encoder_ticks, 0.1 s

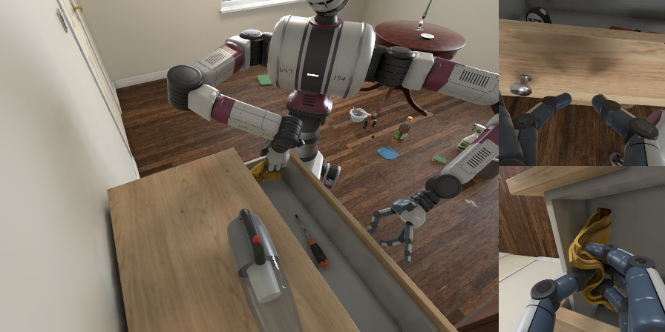R joints 94 20 75 115 -74 -91 52, 320 -88 167, -34 -27 -90, 68 59 -43, 0, tips 0 8 140, 23 13 144, 0 25 147, -23 11 144. L joints 96 83 45 116 -1 -5 -23, 470 308 106, 58 -58 -57, -70 -71 0, 25, tips 0 22 145, 23 -101 131, 0 -20 147, -23 -101 131. Torso joints 241. Camera 962 45 826, -65 -21 -73, -31 95 0
3119,2279,2899,3353,1207,1011,2636,0,0,8,140,23,13,144,0,25,147,-23,11,144,3142,2994,2561,3368,2042,1995,1786,25,0,22,145,23,-101,131,0,-20,147,-23,-101,131,241

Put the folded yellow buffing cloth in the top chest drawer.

3090,2275,2873,3325,1176,1012,2581,0,0,15,135,23,12,143,0,12,144,-23,11,143,3143,2994,2560,3368,2042,1995,1787,25,0,22,145,23,-104,128,0,-21,146,-23,-103,128,241
